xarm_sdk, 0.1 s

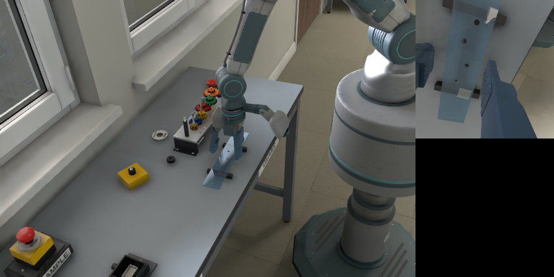R 301 383 40, -3 -1 -100, -94 -34 3, 65. Base. Camera -342 1108 858, 57 -55 -61, -73 -68 -8
arm.set_servo_cartesian([300.6, 382.9, 40.1, 178.2, 0.3, -70.2])
arm.set_gripper_position(610)
base.move(0.0, 0.0, 0.0)

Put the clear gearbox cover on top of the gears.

arm.set_servo_cartesian([300.0, 382.4, 37.8, 178.2, 0.3, -70.1])
